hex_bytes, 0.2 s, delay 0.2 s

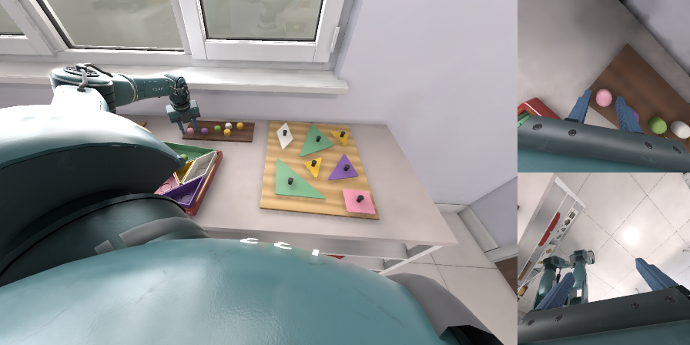R 461 216 -126, 0 100 0, 77 0 -64, 110. L -293 494 653, -8 98 16, 91 1 41, 44. Base. Head 40 50. Camera 525, 0 77 64, 100 0 0

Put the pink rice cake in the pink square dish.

800800800800800800000800800800800800800A81800800800800800
